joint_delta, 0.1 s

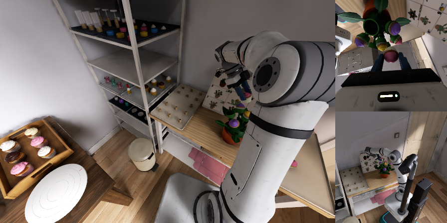R joints -13 19 90 -38 96 138, 525 -30 299, -22 -67 -70, 88 -45 15, 42. Torso joints 391. Base. Camera -2 177 641, 64 23 -74, 34 -94 0

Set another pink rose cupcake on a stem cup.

R445520523523511572490 B500500500
